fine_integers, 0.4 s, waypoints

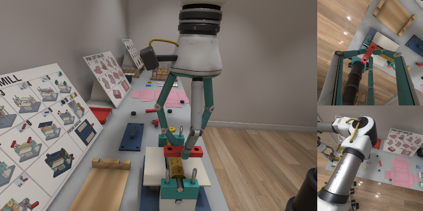R 486 -98 171, 0 -1 -100, -33 -94 1, 20, tips 0 -20 199, 11 9 198, -11 9 198. Base. Camera 633 127 364, -34 -86 -38, -93 35 5
48583,-9850,17063,30910,-5268,-31,1959,0,-1992,19914,1148,893,19766,-1091,895,19780,0,0,0

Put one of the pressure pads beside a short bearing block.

49416,-8201,15947,30961,-5259,52,469,0,-1286,19718,836,471,19613,-784,468,19628,-6,16,0
